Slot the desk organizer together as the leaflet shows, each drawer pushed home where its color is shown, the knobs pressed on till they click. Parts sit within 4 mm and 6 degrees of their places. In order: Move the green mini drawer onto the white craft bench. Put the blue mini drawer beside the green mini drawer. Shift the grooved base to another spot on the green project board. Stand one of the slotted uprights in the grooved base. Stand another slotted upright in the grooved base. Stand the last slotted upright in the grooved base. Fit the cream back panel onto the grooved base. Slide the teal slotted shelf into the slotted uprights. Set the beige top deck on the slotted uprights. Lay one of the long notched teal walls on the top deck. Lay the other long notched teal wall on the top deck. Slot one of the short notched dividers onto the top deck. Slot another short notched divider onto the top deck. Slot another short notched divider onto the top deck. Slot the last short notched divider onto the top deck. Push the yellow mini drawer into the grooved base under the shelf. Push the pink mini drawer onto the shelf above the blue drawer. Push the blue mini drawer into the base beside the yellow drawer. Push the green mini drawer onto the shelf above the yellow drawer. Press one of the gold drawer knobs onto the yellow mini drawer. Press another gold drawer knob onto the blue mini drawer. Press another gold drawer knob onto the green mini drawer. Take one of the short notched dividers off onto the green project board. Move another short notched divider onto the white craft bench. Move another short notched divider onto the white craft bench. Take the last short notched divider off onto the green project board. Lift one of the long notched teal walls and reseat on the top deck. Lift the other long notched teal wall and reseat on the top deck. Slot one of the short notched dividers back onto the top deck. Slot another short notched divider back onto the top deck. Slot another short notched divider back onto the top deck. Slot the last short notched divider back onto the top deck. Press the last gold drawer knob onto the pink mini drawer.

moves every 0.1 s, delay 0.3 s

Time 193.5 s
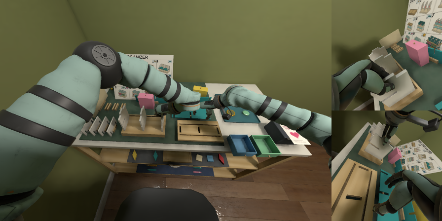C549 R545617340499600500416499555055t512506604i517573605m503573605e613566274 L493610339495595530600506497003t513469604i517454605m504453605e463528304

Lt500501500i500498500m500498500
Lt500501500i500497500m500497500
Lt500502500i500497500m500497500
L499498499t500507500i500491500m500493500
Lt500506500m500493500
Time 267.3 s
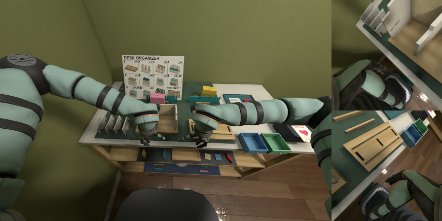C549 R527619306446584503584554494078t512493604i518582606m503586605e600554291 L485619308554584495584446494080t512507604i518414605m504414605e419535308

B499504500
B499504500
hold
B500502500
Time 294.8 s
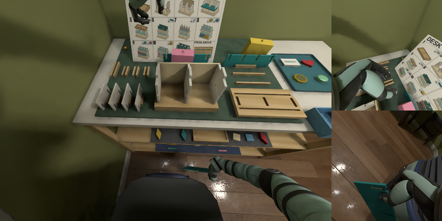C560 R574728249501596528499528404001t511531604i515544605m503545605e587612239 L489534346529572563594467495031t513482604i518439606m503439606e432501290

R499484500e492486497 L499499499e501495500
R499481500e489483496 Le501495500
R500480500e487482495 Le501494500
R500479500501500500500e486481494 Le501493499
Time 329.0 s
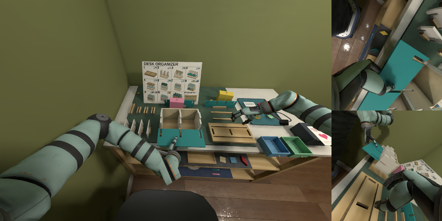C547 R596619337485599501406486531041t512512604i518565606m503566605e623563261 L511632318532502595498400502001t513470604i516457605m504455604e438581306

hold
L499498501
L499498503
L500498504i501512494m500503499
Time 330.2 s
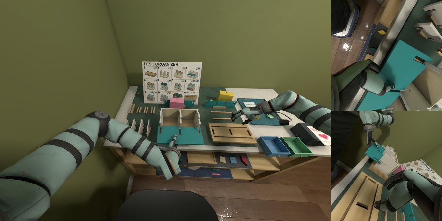C547 R596619337485599501406486531041t512512604i518565606m503566605e623563261 L511632323532502595498400502001t513469604i519456605m503454605e438579307

L499498505t502485494i499513494
L499498505
L499498504
L499499504
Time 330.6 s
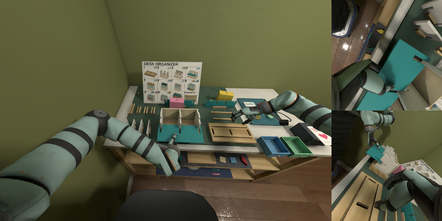C547 R596619337485599501406486531041t512512604i518565606m503566605e623563261 L511631325532502595498400502001t513468604i517455605m503454605e438578307

L499499505
L499498505
L499498504
L500498503
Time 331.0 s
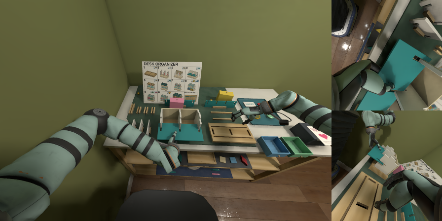C547 R596619337485599501406486531041t512512604i518565606m503566605e623563261 L511631327532502595498400503001t513468604i517456605m503454605e437577308

L500498503
L499498502
hold
hold
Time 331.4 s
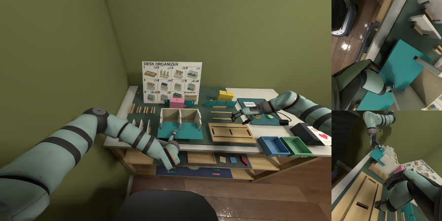C547 R596619337485599501406486531041t512512604i518565606m503566605e623563261 L511631330532502595498400502001t513468604i517456605m503454605e437576308

L499498499499500499500
L499498500498500499500
L500498500498501499500
L500498500497501499500
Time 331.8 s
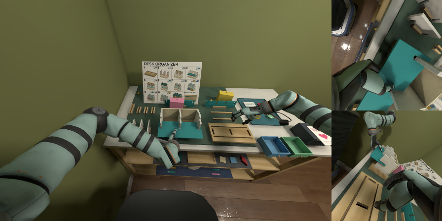C547 R596619337485599501406486531041t512512604i518565606m503566605e623563261 L511631331532502595498400503001t513468604i517456605m503454605e437575308

L499498500497500499500
L499498500497500499500
hold
L499498499499501499500
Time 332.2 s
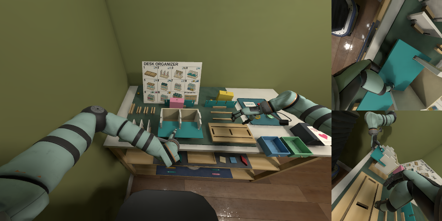C547 R596619337485599501406486531041t512512604i518565606m503566605e623563261 L512631331533505594497400506001t513468604i517456605m503454605e437574309

hold
L499499500499500500500
Lt501485494m501507497
L499498499
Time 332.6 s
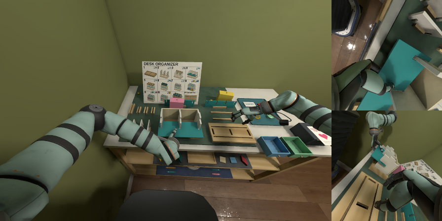C547 R596619337485599501406486531041t512512604i518565606m503566605e623563261 L512631331533508594496401509001t513468604i517456605m503454605e436573309

hold
L499498500
L499498501
L499498502
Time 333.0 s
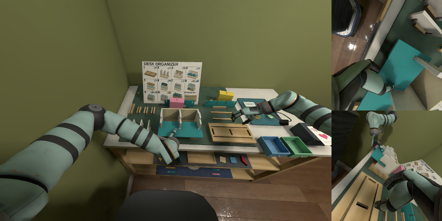C547 R596619337485599501406486531041t512512604i518565606m503566605e623563261 L512631331533508594496401510001t513469604i517456605m504454605e436572309

L499499502i500511495m500508496
L499499502
L499499502
L499498502i498509496m500507496
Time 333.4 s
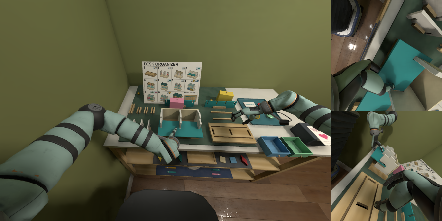C547 R596619337485599501406486531041t512512604i518565606m503566605e623563261 L512631332533509594496401510001t513469604i517456605m504454605e436572309

L499499499
L499499497
Li499511495
hold
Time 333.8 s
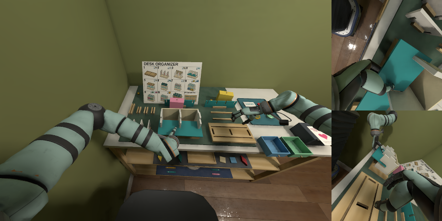C547 R596619337485599501406486531041t512512604i518565606m503566605e623563261 L512631333533508594496401510001t513469604i519456605m504455605e436572309

hold
hold
hold
hold
L499498499
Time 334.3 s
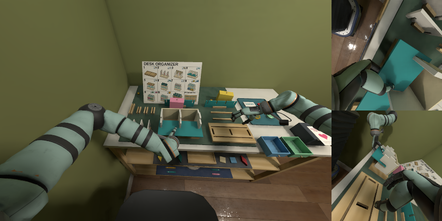C547 R596619337485599501406486531041t512512604i518565606m503566605e623563261 L512631333533508594496401510001t513469604i517456605m503455605e436572309

L499498500501499500500
hold
L499498500500499499500
L499498501
L499498501
L499498502
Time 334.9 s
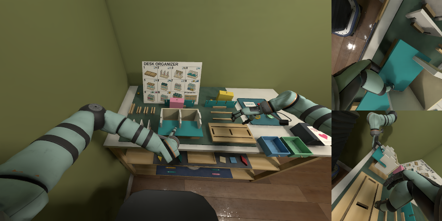C547 R596619337485599501406486531041t512512604i518565606m503566605e623563261 L512631333532508594496401510001t513469604i517456605m503455605e436572309

L499498502
L500498502
L500498503
L499498503
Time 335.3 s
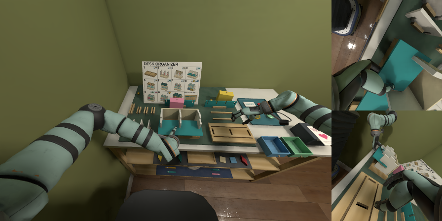C547 R596619337485599501406486531041t512512604i518565606m503566605e623563261 L512631334532508594495401510001t513469604i517456605m503455605e436572309

L498498504
L499498504
L500498503
L500498503
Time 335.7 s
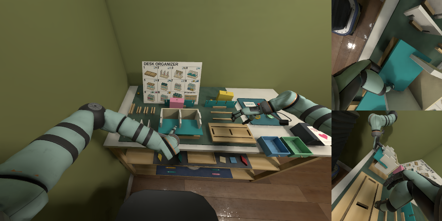C547 R596619337485599501406486531041t512512604i518565606m503566605e623563261 L512631336532508594495401510001t513469604i517456605m503455605e436572309

L499498503
hold
L499498500
hold
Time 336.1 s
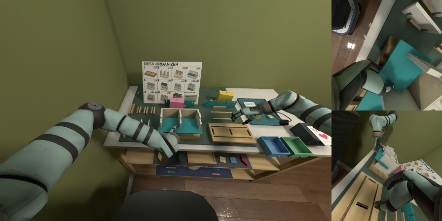C547 R596619337485599501406486531041t512512604i518565606m503566605e623563261 L512631338532508594495401510001t513469604i517456605m503455605e436571309

hold
L499498499
L499498501
L499498503
L499499504
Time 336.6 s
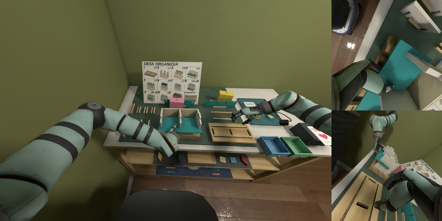C547 R596619337485599501406486531041t512512604i518565606m503566605e623563261 L512631338532508594495401510001t513469604i517456605m503455605e436571309

L499499504
L499499504
L499498504
L499498504
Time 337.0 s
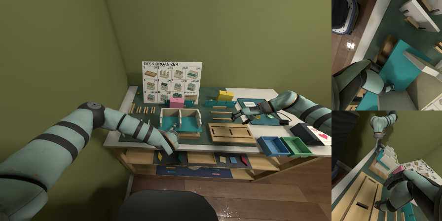C547 R596619337485599501406486531041t512512604i518565606m503566605e623563261 L512631340532508594495401510001t513469604i517456605m503455605e436570310

L499498504
L499498503
L499498502
L499498502
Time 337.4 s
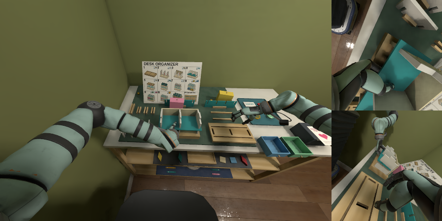C547 R596619337485599501406486531041t512512604i518565606m503566605e623563261 L512631342532508594495401510001t513469604i517456605m503455605e436570310

L499498502
L499499501
L499499500
L500499500
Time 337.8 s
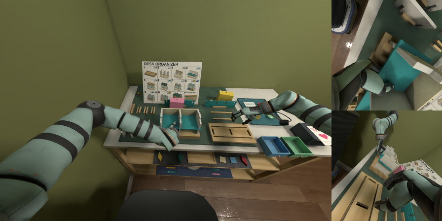C547 R596619337485599501406486531041t512512604i518565606m503566605e623563261 L512631344532508594495401510001t512469604i517456605m503455605e436569310

L500498501
hold
hold
hold
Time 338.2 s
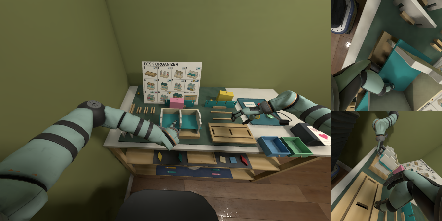C547 R596619337485599501406486531041t512512604i518565606m503566605e623563261 L512631345532508594495401510001t512469604i517456605m503455605e436569310

hold
Lt502488496i500508497m500505498
Lt501496499i500503499m500502499
Lt500501500i500499500m500499500
Lt500501500m500499500
Lt500502500i500498500m500498500
Lt500502500i500498500m500498500
Lt500505500i500492500m500493500
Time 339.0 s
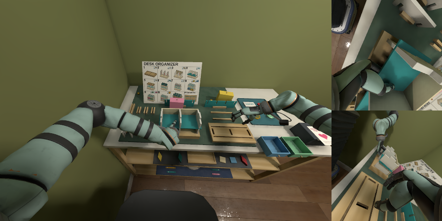C547 R596619337485599501406486531041t512512604i518565606m503566605e623563261 L512631345532508594495401510003t513470604i518455605m503454605e436569310

Lt500505500i500491500m500493500
hold
hold
hold
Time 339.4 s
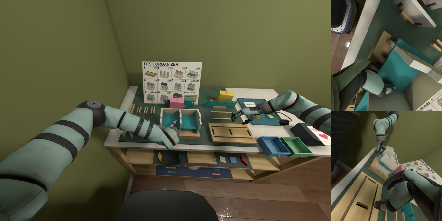C547 R596619337485599501406486531041t512512604i518565606m503566605e623563261 L512631345532508594495401510009t512473604i518452605m503450605e436569310

hold
hold
R499498499500499500500 L499499498m500499500
R498497498500497500500i500501500m500501500 L498498496
R498496498500494500500 L498498494
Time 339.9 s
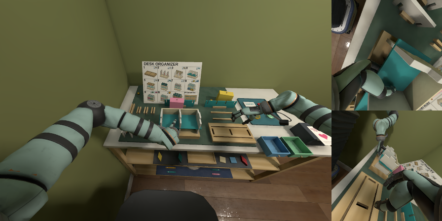C547 R596619337485599501406486531041t512512604i518565606m503566605e623563261 L512631345532508594495401510019t512477604i518444605m503445605e436569310

R497495498500492500500t500499500i500502500m500501500 L498498492
R497495498500489500500m500501500 L498498489
R496495498500487500500t500498500i500502500m500502500 L497498487
R496494497500486499500 L497497485
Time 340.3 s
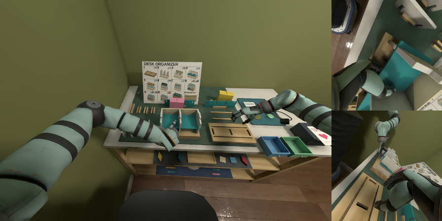C547 R595618337485599500404486525041t512512604i518566606m503566605e623563262 L512631343532508594495401510020t512477604i518444605m503444605e436569310

R495493497500485499500t500497500i500502500m500502500 L497497483
R495493497500485500500t500498500 L497497481
R494493497500484500500t500498500i500502500m500502500 L496496479t500502500i500498500m500499500
R493493496500483500500t500498500i500502500m500502500 L496494479499500500500
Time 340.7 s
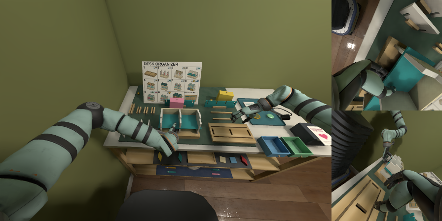C547 R594617336486599497401486505045t512511604i518568606m503568605e620562267 L511631337532508594495401510020t512477604i518444605m503444605e435571309

R492492495500484500500t500498500i500502500m500503500 L497492480497500500500t500503500i500497500m500497500
R492493495500484499500t500497500i500503500m500503500 L498489481496500500500t500504500i500496500m500496500
R492493495500483499500 L498486483495500500500i500498500
R492493495500483500500t500496500i500504500m500503500 L498482486493500501500t501507500i500494500m500494500
